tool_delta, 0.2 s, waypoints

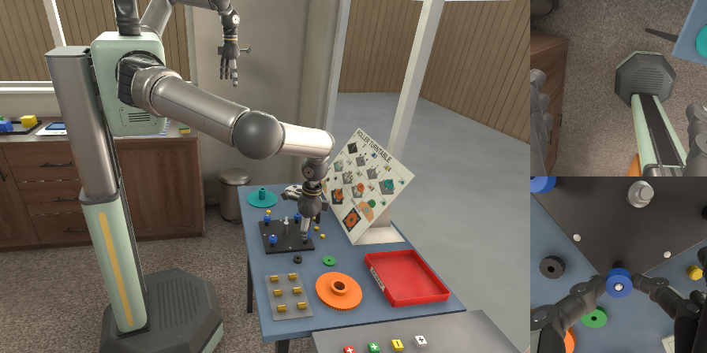R 157 638 788, -1 100 -1, 35 1 94, 21, tips 0 -20 145, 23 78 145, 0 18 146, -23 78 145. L -138 280 1366, 0 100 0, 34 0 -94, 126, tips 0 76 145, 23 -74 147, 0 -74 147, -23 -74 147. Base. Camera 696, 2 48 88, 100 -4 0

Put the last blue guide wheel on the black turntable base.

R500500505500500500485t500507498i500500500m500490497r500500500 L500500500 B500500500
